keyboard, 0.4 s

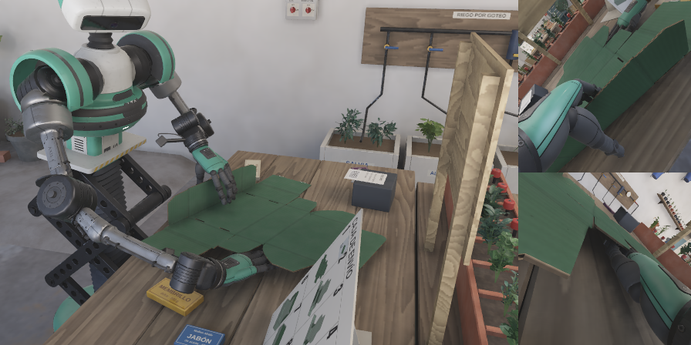R -38 669 841, 24 93 27, 62 -36 70, 29, tips 56 104 74, 26 142 99, 4 154 102, -18 145 97, -40 123 85. L -133 574 1132, 6 100 -6, -72 9 69, 96, tips 15 10 124, 21 -104 125, 4 -104 125, -13 -104 121, -27 -101 104. Base. Camera 1406, 0 41 91, 100 0 0

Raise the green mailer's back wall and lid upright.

R> index 0 -1 1 ring 1 0 0 L> d2 f5 s3 i1 q2 j1
